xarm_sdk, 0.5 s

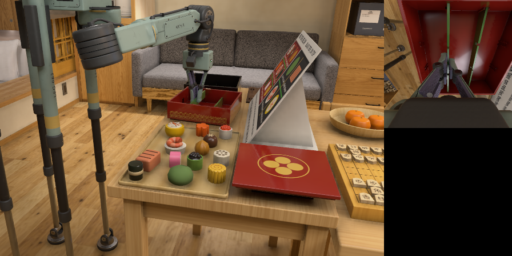R 550 -13 817, 0 0 -100, 100 -10 0, 3. Base. Camera 751 -1067 1133, -18 91 -37, 98 21 2
arm.set_servo_cartesian([550.4, -12.8, 817.1, -180.0, -0.1, 84.3])
arm.set_gripper_position(20)
base.move(0.0, 0.0, 0.0)

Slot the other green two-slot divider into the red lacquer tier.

arm.set_servo_cartesian([550.8, -11.7, 798.4, -179.9, -0.1, 84.2])
arm.set_gripper_position(0)
base.move(-0.1, 0.0, 0.0)
